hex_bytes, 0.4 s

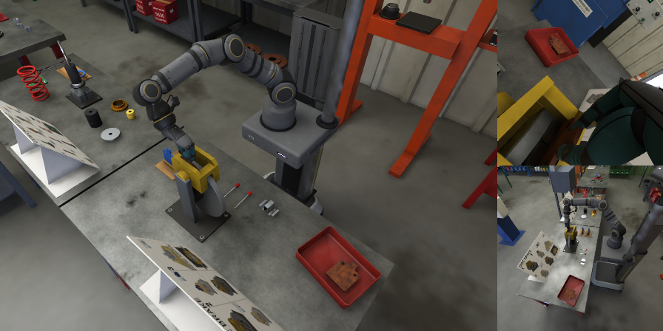R -183 688 657, 0 100 0, 75 0 -66, 7, tips 13 25 104, 13 53 105, 6 37 56. Base. Camera 987, 0 74 67, 100 0 0

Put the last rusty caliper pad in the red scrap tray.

8028084B7800800800FFF80080080080080080080180D7EC800800800
